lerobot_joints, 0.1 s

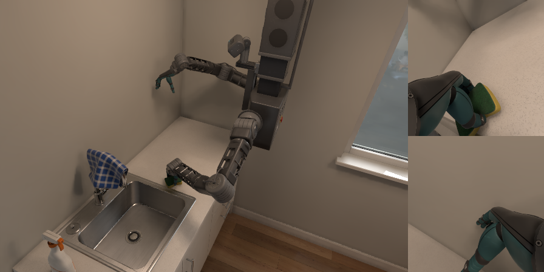R joints 97 16 -73 78 -120 91 -122, 636 -10 1344, 0 0 -100, 100 0 0, 96, tips 15 -12 123, 21 106 124, 4 106 125, -13 107 122. L joints -12 68 -18 115 73 -40 -28, 397 305 933, 1 1 -100, -64 77 0, 38, tips 16 -20 125, 21 -73 125, 4 -73 125, -13 -71 122. Torso joints 581. Base. Camera -184 1363 2060, 30 -78 -55, -91 -40 6
{"right_j1.pos": 96.7, "right_j2.pos": 15.7, "right_j3.pos": -73.3, "right_j4.pos": 77.9, "right_j5.pos": -120.0, "right_j6.pos": 90.8, "right_j7.pos": -122.3, "right_grip.pos": 100, "right_thumb_x.pos": 14.9, "right_thumb_y.pos": -12.0, "right_thumb_z.pos": 123.1, "right_index_x.pos": 21.1, "right_index_y.pos": 105.6, "right_index_z.pos": 124.2, "right_middle_x.pos": 3.9, "right_middle_y.pos": 106.3, "right_middle_z.pos": 125.3, "right_ring_x.pos": -12.6, "right_ring_y.pos": 106.7, "right_ring_z.pos": 121.6, "left_j1.pos": -11.6, "left_j2.pos": 68.1, "left_j3.pos": -18.4, "left_j4.pos": 115.3, "left_j5.pos": 72.9, "left_j6.pos": -39.6, "left_j7.pos": -28.2, "left_grip.pos": 40, "left_thumb_x.pos": 16.3, "left_thumb_y.pos": -19.9, "left_thumb_z.pos": 124.6, "left_index_x.pos": 20.8, "left_index_y.pos": -73.1, "left_index_z.pos": 125.1, "left_middle_x.pos": 3.6, "left_middle_y.pos": -73.1, "left_middle_z.pos": 125.3, "left_ring_x.pos": -12.8, "left_ring_y.pos": -70.5, "left_ring_z.pos": 122.2, "t1.pos": 581.4, "forward.pos": 0.0, "left.pos": 0.0, "turn_left.pos": 0.0}

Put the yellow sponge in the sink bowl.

{"right_j1.pos": 96.7, "right_j2.pos": 15.7, "right_j3.pos": -73.3, "right_j4.pos": 77.9, "right_j5.pos": -120.0, "right_j6.pos": 90.8, "right_j7.pos": -122.3, "right_grip.pos": 100, "right_thumb_x.pos": 14.9, "right_thumb_y.pos": -12.0, "right_thumb_z.pos": 123.1, "right_index_x.pos": 21.1, "right_index_y.pos": 105.6, "right_index_z.pos": 124.3, "right_middle_x.pos": 3.9, "right_middle_y.pos": 106.3, "right_middle_z.pos": 125.3, "right_ring_x.pos": -12.6, "right_ring_y.pos": 106.7, "right_ring_z.pos": 121.6, "left_j1.pos": -11.2, "left_j2.pos": 66.5, "left_j3.pos": -18.7, "left_j4.pos": 116.3, "left_j5.pos": 67.4, "left_j6.pos": -40.1, "left_j7.pos": -21.7, "left_grip.pos": 27, "left_thumb_x.pos": 15.3, "left_thumb_y.pos": -23.9, "left_thumb_z.pos": 124.6, "left_index_x.pos": 20.9, "left_index_y.pos": -70.7, "left_index_z.pos": 125.2, "left_middle_x.pos": 3.6, "left_middle_y.pos": -71.1, "left_middle_z.pos": 125.3, "left_ring_x.pos": -12.5, "left_ring_y.pos": -66.9, "left_ring_z.pos": 121.5, "t1.pos": 581.4, "forward.pos": -0.2, "left.pos": 0.0, "turn_left.pos": 0.0}
